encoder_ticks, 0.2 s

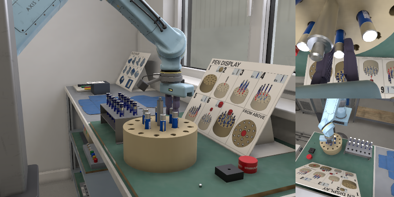R joints 67 38 -25 100 7 54 -42, 115 -519 144, 0 0 -100, 96 28 0, 18. Torso joints 525. Camera -627 -163 350, 92 -35 -20, -36 -93 0
2807,2483,1763,3187,2126,2663,1568,18,525

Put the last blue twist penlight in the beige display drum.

2807,2483,1762,3187,2126,2662,1568,30,525
